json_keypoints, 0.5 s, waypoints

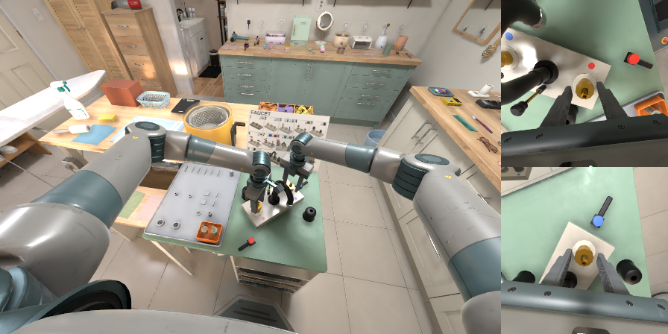R 662 -87 80, 0 0 -100, -45 -89 0, 54. L 533 53 81, 0 0 -100, -94 33 0, 54. Base. Head 10 48. Camera 135 13 777, 66 12 -75, 17 -98 0
{"right": {"points": [662.1, -86.2, 199.9, 678.3, -53.3, 79.8, 644.9, -119.8, 80.1]}, "left": {"points": [533.9, 53.1, 201.3, 498.6, 65.2, 81.5, 568.1, 40.6, 81.2]}, "base": [0.0, 0.0, 0.000], "head": [0.175, 0.838]}

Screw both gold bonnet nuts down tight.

{"right": {"points": [661.5, -86.7, 199.3, 634.0, -61.1, 79.4, 688.3, -112.0, 79.2]}, "left": {"points": [533.2, 53.8, 201.0, 511.5, 23.8, 81.0, 554.7, 83.5, 80.9]}}
